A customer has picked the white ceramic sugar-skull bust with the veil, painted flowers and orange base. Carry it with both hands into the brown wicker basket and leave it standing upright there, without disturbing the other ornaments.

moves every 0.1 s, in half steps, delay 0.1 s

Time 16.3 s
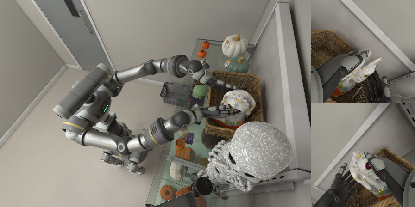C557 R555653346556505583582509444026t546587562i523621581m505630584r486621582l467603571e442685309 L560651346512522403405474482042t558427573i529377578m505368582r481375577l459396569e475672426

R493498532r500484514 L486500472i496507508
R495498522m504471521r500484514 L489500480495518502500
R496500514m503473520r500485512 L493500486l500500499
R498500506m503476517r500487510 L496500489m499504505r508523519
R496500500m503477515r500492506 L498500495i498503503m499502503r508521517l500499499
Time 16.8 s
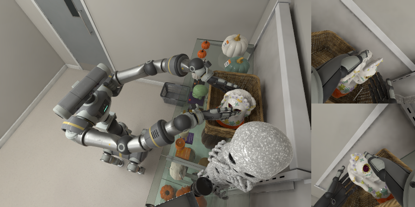C557 R555653342553504585584510447021t546587562i522621581m505620594r486611592l467603571e442685309 L562651349509522403405473485037t558427573i527381583m505373587r481380583l459397569e475672425

R491498496m502482511r499497502 L498500499i499501501m499501501r508519515
R486496487m502485508r499501499 L500498504i500499500m499498497r507516513
R479494478m502491505r499507495 L505494513i502495495m500495494r505512510
R474492469m503496502r500510491 L507492525i503496495r504507505
R471492461m501505498r500510491 L498486534494506498500i502497496m501495494r502500500
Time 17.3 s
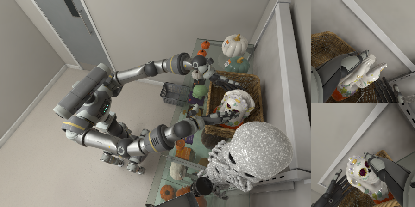C557 R552652337549503587587510451014t546587562i522621581m507607602r485614590l467603571e441687305 L564650353505520402404473490039t558427573i528379581m504370585r487393595l459396568e475672423

R467492462m498518488r500507493e478508449 L487482540495506496500r497490492
R447484472m497518485r500504496 L468476543493508491500r494485486
R423478482m497513488r500502498 L447468542492510488500r494487486
R406476485m498505494 L434462541491510485500
R401474488 L431460540491510485500
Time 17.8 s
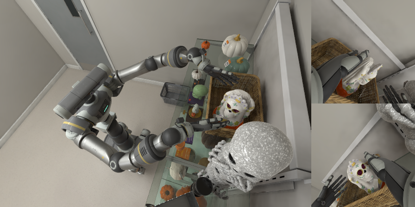C557 R538648330548502588587510452023t546587562i522621581m504626590r485621582l467603571e433690290 L556644363500515401402480497041t558427573i529378579m505368583r482378581l459396568e476675438

R403474486m500503496 L435462539490512487500r499499498
R407476488 L439464539492512488500
R411476490e448496449 L443466536492510488500
R417478490m500499500e451492457 L448470530492508488500
R438482493m500503497 L462478523495506491500
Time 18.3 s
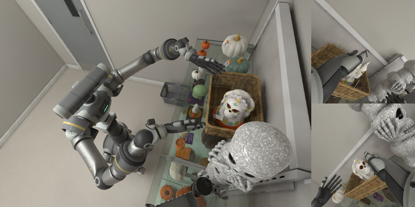C557 R510641327548502588587510452023t546587562i522621581m504626590r485622582l467603571e416690271 L537633374492506401401493508041t558427573i529377579m505368583r481376578l459396568e471679460

R461488494 L478486515498504495500
R484494497 L492494508
Rm500500499
R500500500m500500499 L500500500
hold
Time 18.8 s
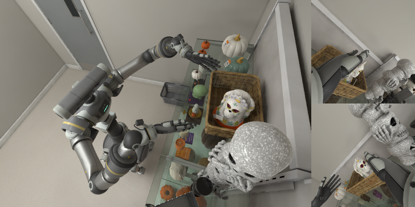C557 R504639326548502588587510452024t546587562i522621581m504627588r485622582l467603571e413690269 L534631376490506401401496510041t558427573i529377579m505368583r481376578l459396568e470680462

Rm500499500
Rm500503496
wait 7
Rm500499500
Rm500503496
hold
hold
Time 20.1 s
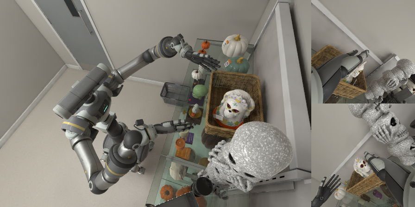C557 R504639326548502588587510452023t546587562i522621581m504624591r485622582l467603571e413690269 L534631376490506401401496510041t558427573i529377579m505368583r481376578l459396568e470680462

Rm500503496
hold
Rm500499500
Rm500503497
hold
hold
Rm500500499
Rm500500499
hold
Rm500499500
Rm500503496
done
